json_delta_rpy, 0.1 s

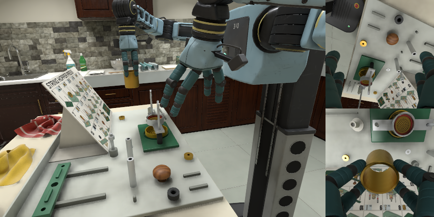R 489 -64 268, 0 0 -100, -17 99 0, 38, tips 19 -27 130, 19 27 131, -19 28 131, -19 -28 131. L 315 280 250, 13 -22 -97, 85 52 0, 112, tips 18 66 131, 19 -66 131, -19 -66 131, -19 66 131. Base. Camera 398 680 377, -3 -94 -34, -100 5 -4

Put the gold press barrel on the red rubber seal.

{"right": {"position": {"x": -15.6, "y": 11.1, "z": 0.1}, "grip": 0.21, "index": {"index_x": 1.0, "index_y": -0.6, "index_z": -0.4}, "middle": {"middle_x": 1.0, "middle_y": -1.1, "middle_z": -0.4}, "ring": {"ring_x": 1.0, "ring_y": -0.9, "ring_z": 0.3}}}
